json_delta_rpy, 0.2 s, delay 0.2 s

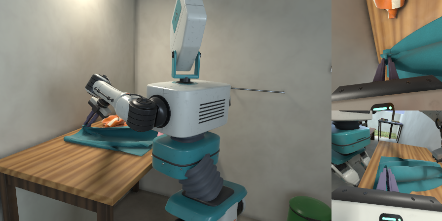R 417 -178 912, -32 82 -47, 93 36 0, 5. L 714 65 869, 59 23 -78, -72 -28 -63, 11. Base. Camera -545 769 1290, 66 -71 -23, -73 -69 4

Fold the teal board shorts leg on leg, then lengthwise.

{"right": {"position": {"x": 2.7, "y": -6.8, "z": -21.8}, "rotation": {"roll": 0.9, "pitch": 0.3, "yaw": 0.0}, "grip": 0.00}, "left": {"position": {"x": 1.3, "y": -3.9, "z": -9.7}, "grip": 0.05}}
